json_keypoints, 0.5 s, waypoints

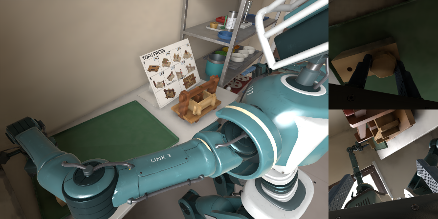R 307 -315 976, 15 94 -32, -20 -29 -94, 110. L 411 620 891, 0 0 -100, 89 -45 0, 41. Base. Camera -54 525 1448, 59 -48 -64, -61 -79 3
{"right": {"points": [288.9, -427.5, 1013.7, 319.7, -296.6, 1036.7, 294.1, -333.7, 914.7]}, "left": {"points": [410.6, 619.9, 1011.1, 437.8, 605.8, 891.2, 383.8, 633.4, 891.0]}, "base": [0.0, 0.0, 0.000]}

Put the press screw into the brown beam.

{"left": {"points": [410.5, 621.1, 1072.6, 435.6, 608.1, 952.7, 385.9, 633.5, 952.5]}, "base": [-0.2, 0.1, 0.000]}
